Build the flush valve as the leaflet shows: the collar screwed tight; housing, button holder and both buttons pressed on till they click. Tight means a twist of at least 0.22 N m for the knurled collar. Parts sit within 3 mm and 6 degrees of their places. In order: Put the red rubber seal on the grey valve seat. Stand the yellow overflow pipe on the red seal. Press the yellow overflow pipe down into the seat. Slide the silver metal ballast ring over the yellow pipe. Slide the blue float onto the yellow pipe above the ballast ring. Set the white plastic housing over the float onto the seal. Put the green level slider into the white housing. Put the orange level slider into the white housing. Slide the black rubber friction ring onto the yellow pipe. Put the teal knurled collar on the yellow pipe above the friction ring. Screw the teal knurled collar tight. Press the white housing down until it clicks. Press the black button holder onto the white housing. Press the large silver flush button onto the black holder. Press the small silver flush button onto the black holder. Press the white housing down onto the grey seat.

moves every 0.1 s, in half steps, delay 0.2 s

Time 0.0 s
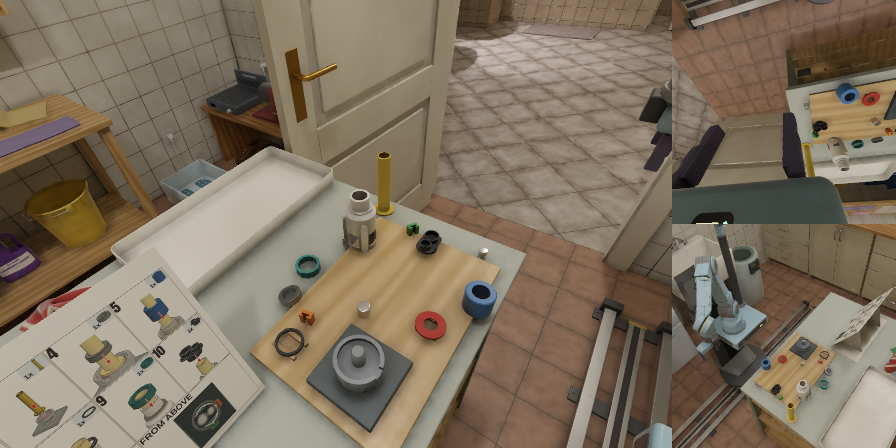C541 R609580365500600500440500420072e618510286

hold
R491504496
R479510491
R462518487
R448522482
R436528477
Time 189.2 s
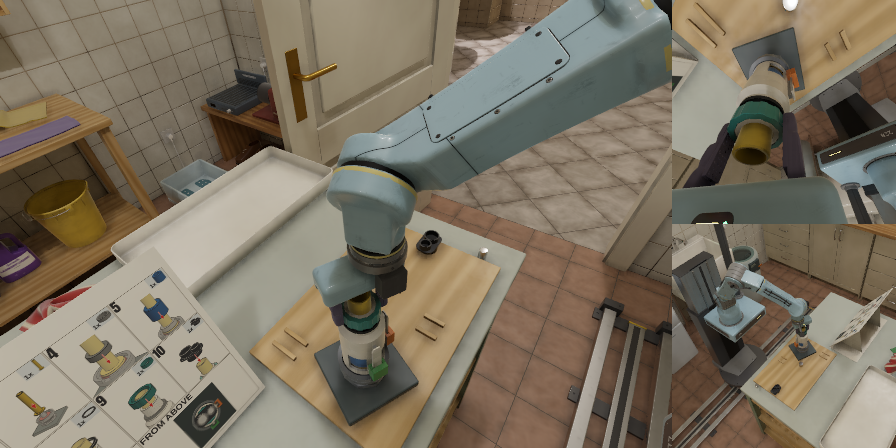C541 R505600324500600500591500542054e574508311

R500502500
R500502500
R500502500
R500504500
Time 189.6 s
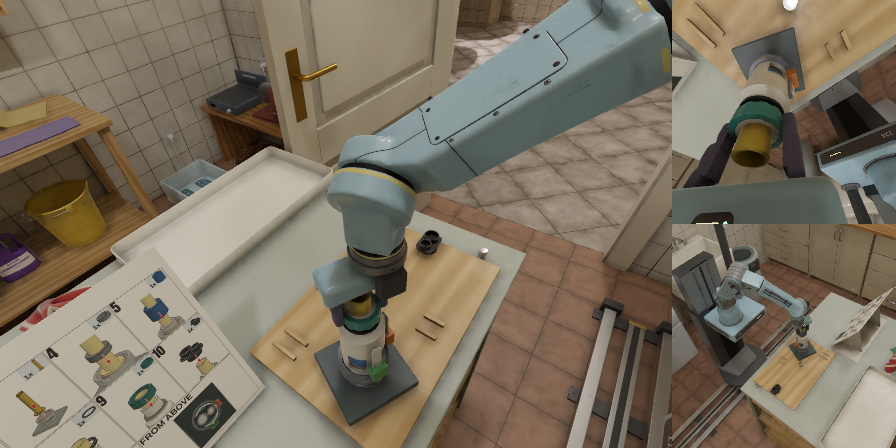C541 R505601324500600500591500542054e574508311

hold
R500502498
R500502500
hold
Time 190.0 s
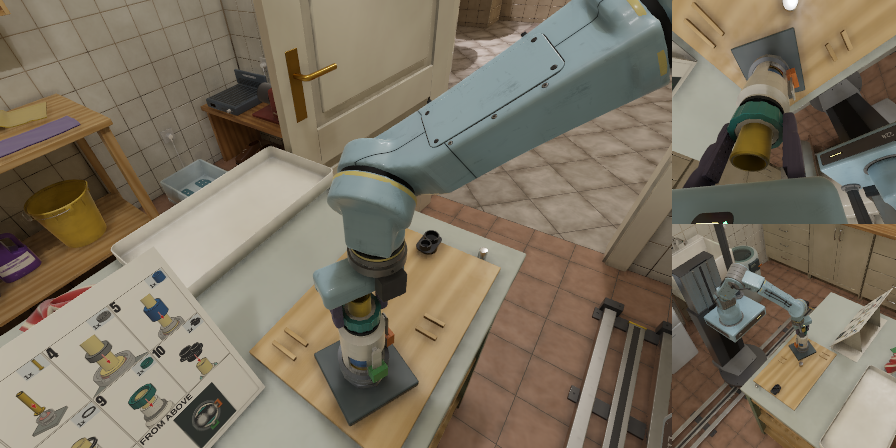C541 R505602323500600500591500542054e574508311

R500502500
R500502500
R500502500
R500504500
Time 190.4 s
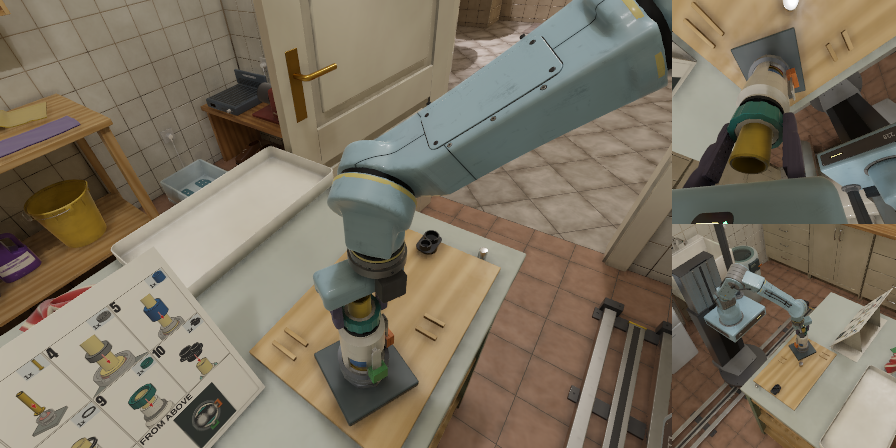C541 R505602323500600500591500542054e574508312

hold
hold
R500504502
hold
R500506500
hold
R500500500
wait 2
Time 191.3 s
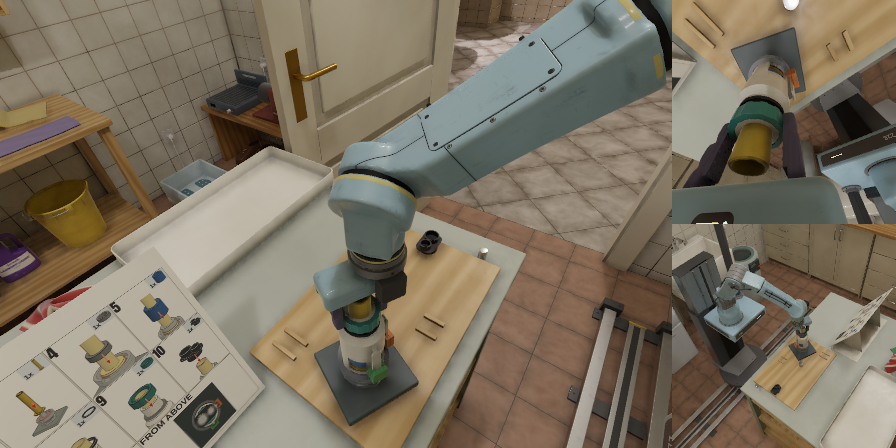C541 R505603323500600500591501542054e574509312

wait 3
R500502500
R500504500
R500506500
R500508500500500500500
R500510500
R500512500
R500514500
hold
R500516502
hold
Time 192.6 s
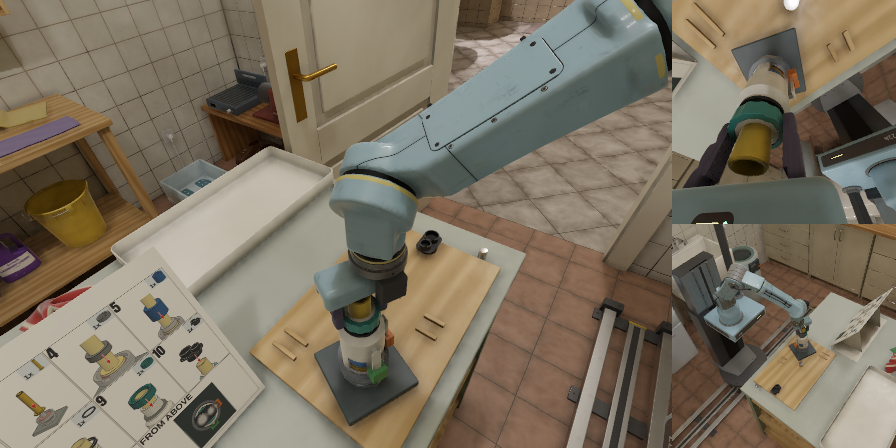C541 R505603323499600500591501542054e574509312

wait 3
R500512500
R500510500
R500506500
R500504502
hold
hold
R500504500500504498500
R501504498500510498500
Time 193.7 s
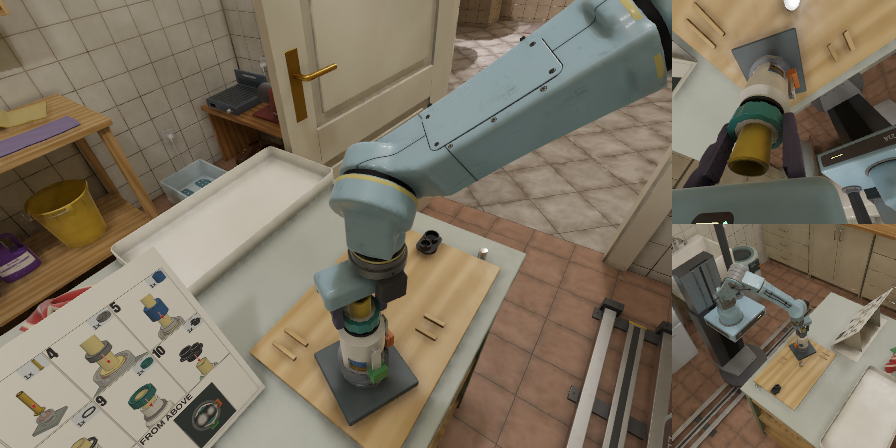C541 R505603324499600500591501542054e574509312

R501504498500516500500
R503506497500522500500
R504504493500528498500
R504504491500534498500
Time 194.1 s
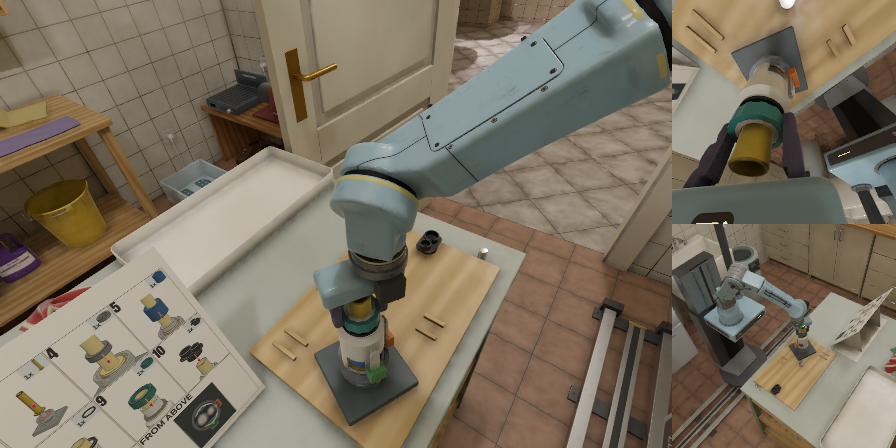C541 R505603323499600500594501534054e574508311

R501504489500536498500
R499504490500538498500
R499504490500538500500
R499504490500538500500
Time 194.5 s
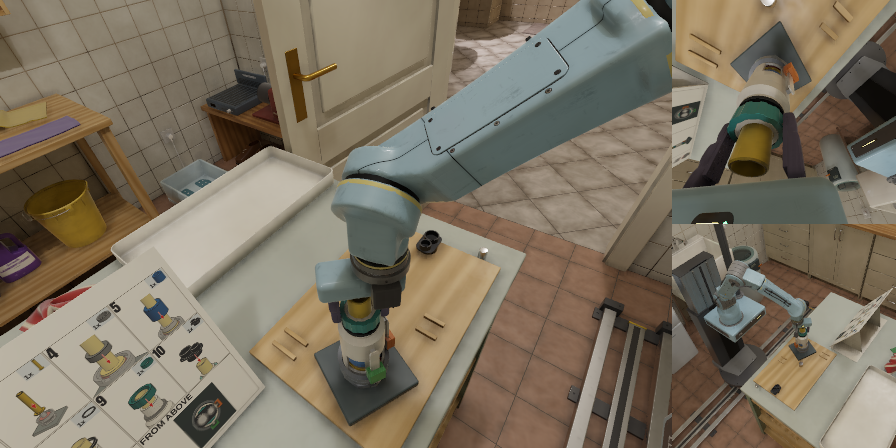C541 R506603321499600500600501509054e573507308

R498504490500538498500
R498502490500538498500
R498504490500536500500
R498504490500536500500
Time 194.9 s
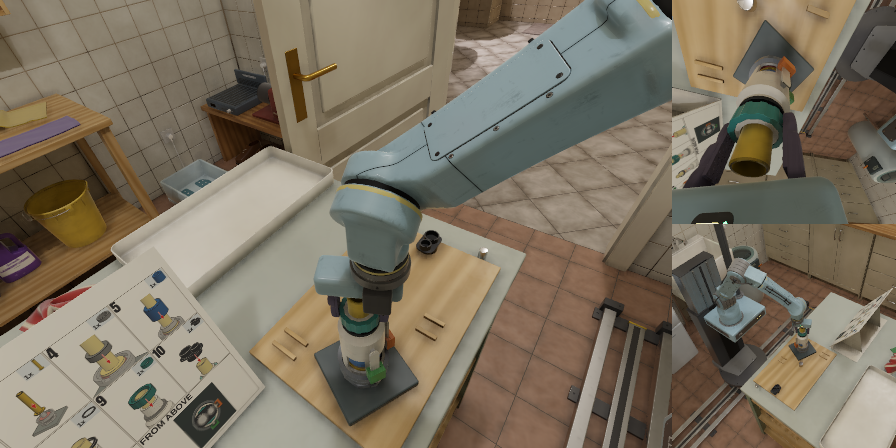C541 R506603320499600500598501481054e572506305

R496504491498538500500
R496504491498538500500
R496504491500538500500
R496504491500538498500
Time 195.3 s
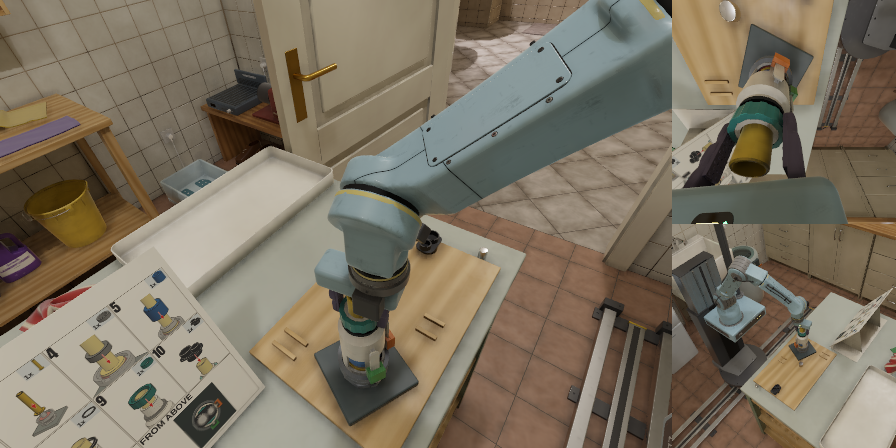C541 R505603318499600500589501454054e571505302

R494504491498538499500
R494504491498538500500
R492504492500536500500
R492504494500538498500
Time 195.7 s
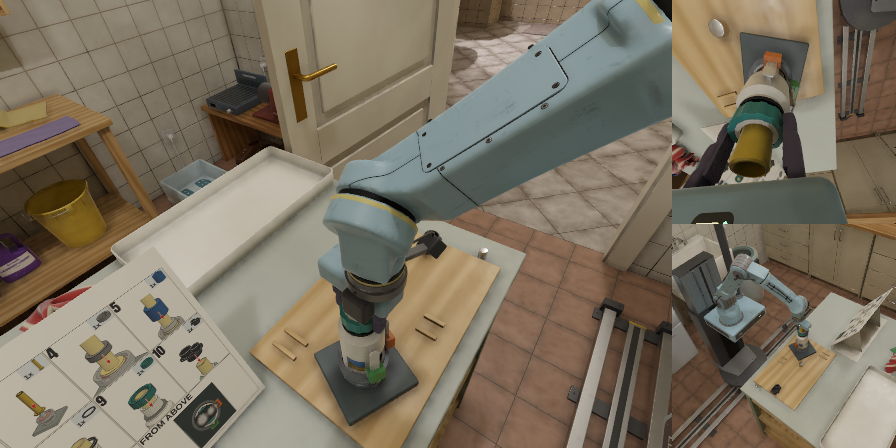C541 R504603316499600500573501431054e569505299

R492504494498536500500
R492504494498538500500
R493504496500528500500
R495504497500514500500
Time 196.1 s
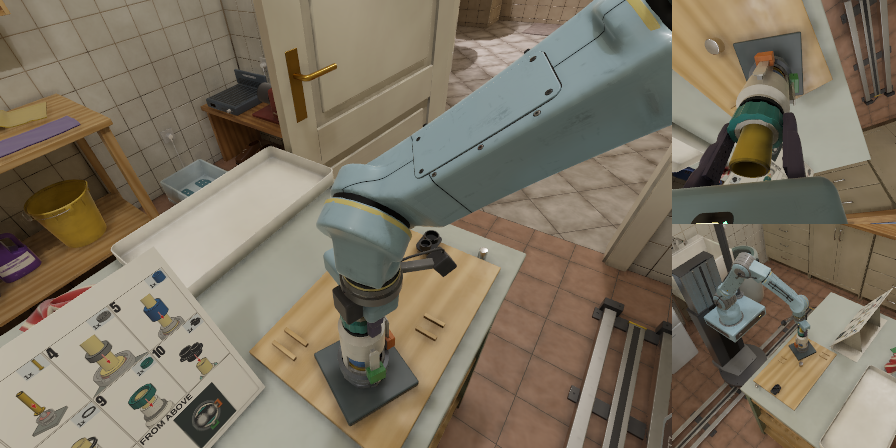C541 R502603315499600500551501414054e567504297

hold
hold
hold
R497504497498508500500
R495504497498516500500
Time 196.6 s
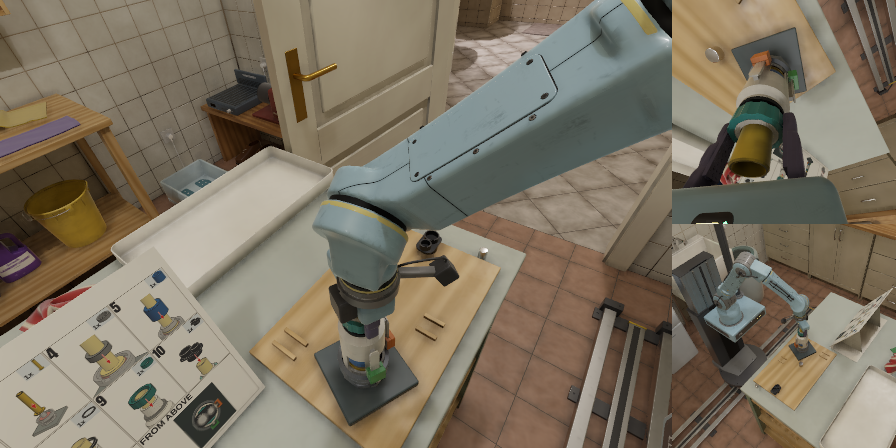C541 R502603315499600501542501409054e566505295

R493504496498526499500
R493504496498534499500
R491504496500536500500
R491504498498536500500
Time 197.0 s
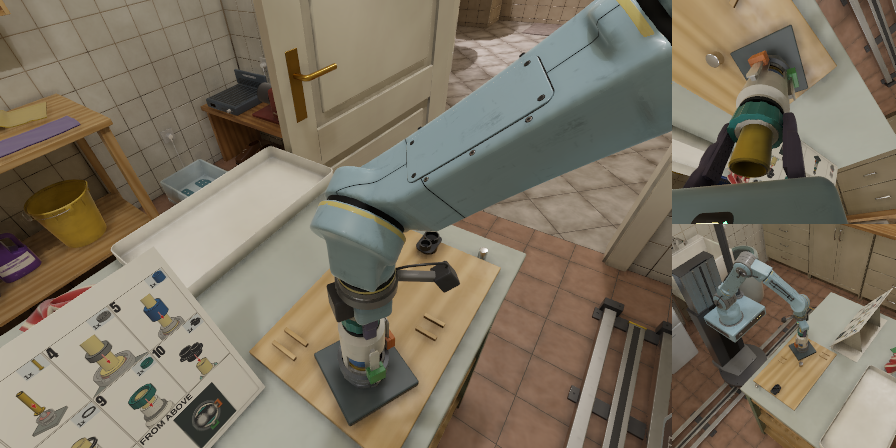C541 R501603314499600501531501405054e565505294

R492504500498538500500
R492504500498540500500
R490504501500540498500
R490504501500538498500
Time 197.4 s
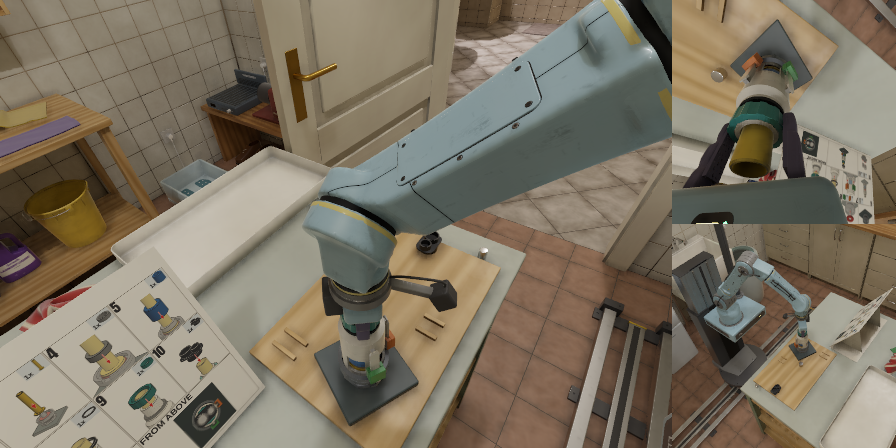C541 R500603314499600501508501400054e563505292

R490504502498538500500
R492504502498538500500
R492506502498538500500
R493506504500538500500
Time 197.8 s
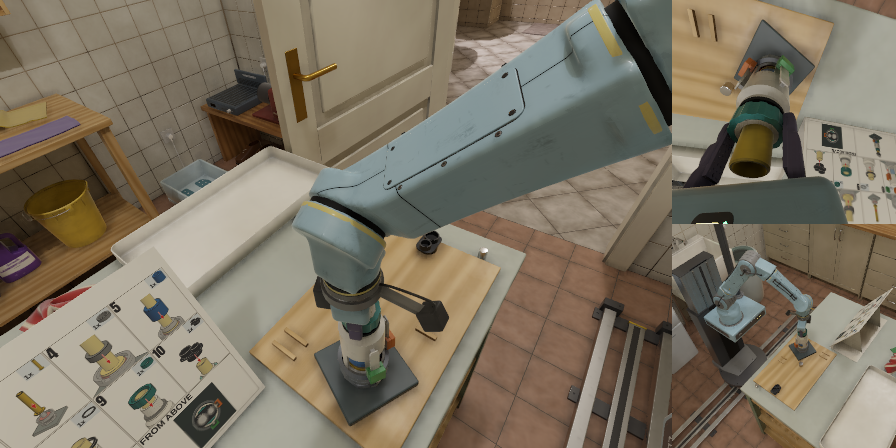C541 R497603314500600501475501403054e561506290

R491506504498538500500
R491506504498540500500
R491506504498540500500
R491506506498538500500
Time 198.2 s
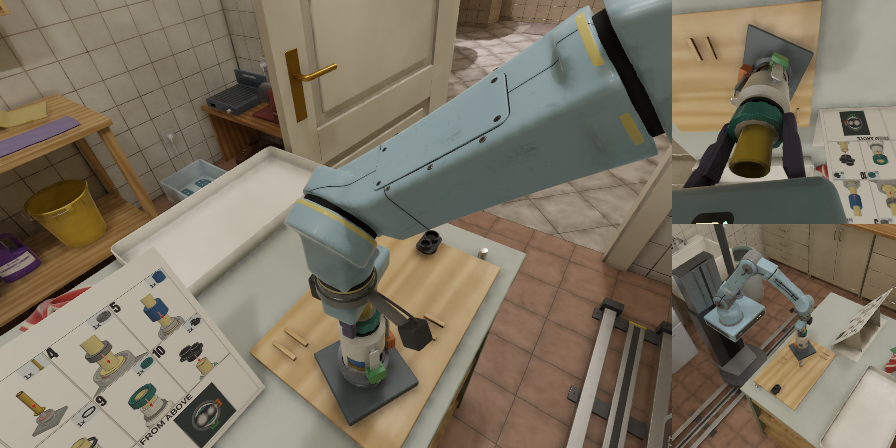C541 R496603315500600501452501412054e559507288

R491506506498538500500
R491506506498538500500
R493506506498538500500
R493506506499538502500
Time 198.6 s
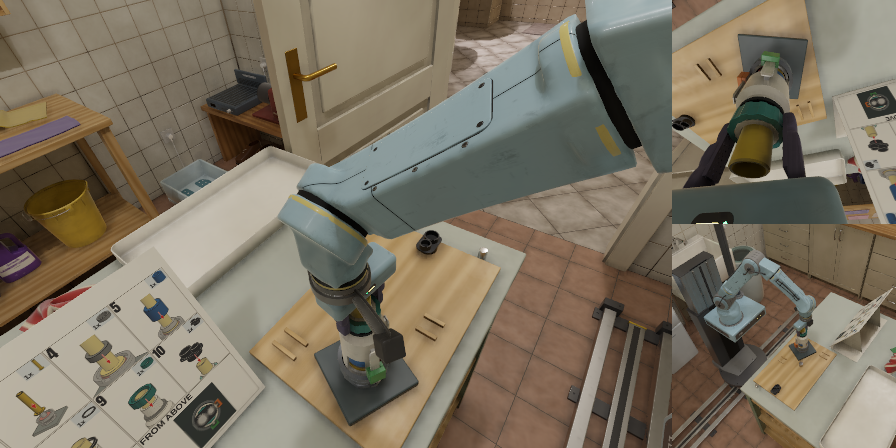C541 R494603316500600501429501430054e556508286

R493506506499538502500
R494506508498538500500
R494506508498538500500
R496506507499538502500
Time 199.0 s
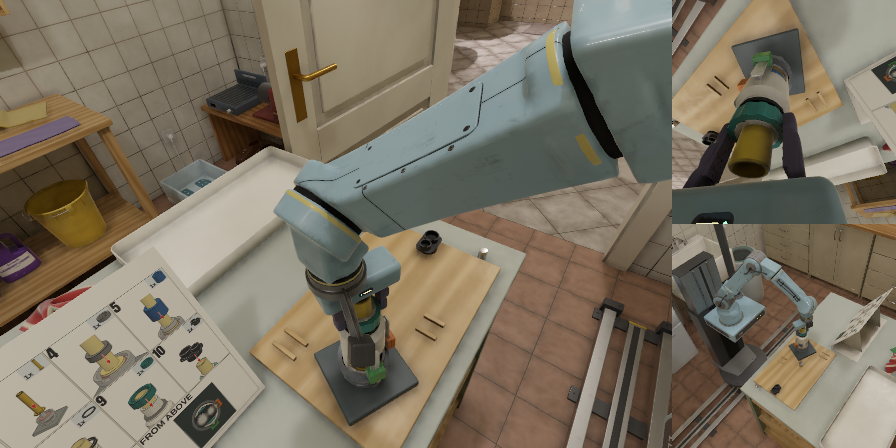C541 R493603318500600501412501453054e554509285

R496506507500540502500
R496506507500538502500
R496506509499538502500
R498506509499538502500
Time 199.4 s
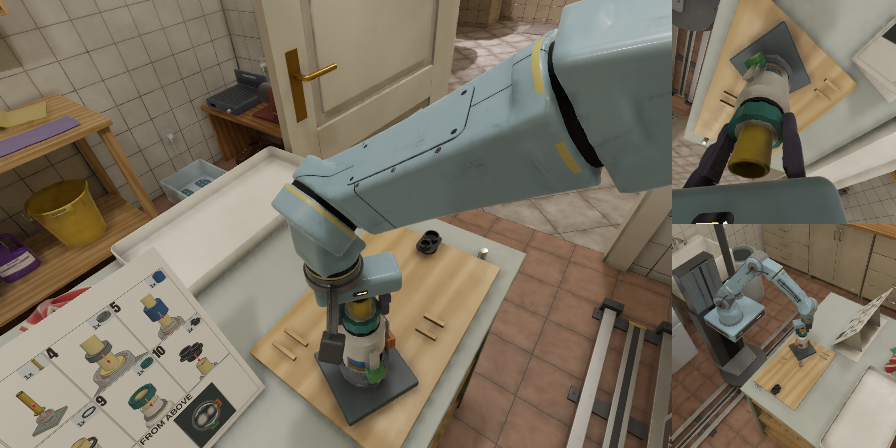C541 R493603320501600500402501480054e552511283

R498506509500538502500
R500506508500538502500
R501506510500538502500
R501506510500538502500
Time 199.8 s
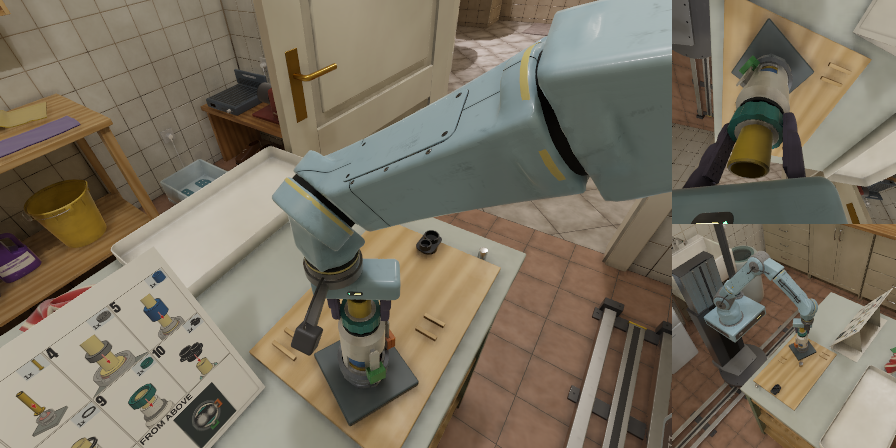C541 R492603322501600500401501512054e551512282

R501506510500540502500
R500506508500540502500
R502506508500538502500
R502506508500538502500
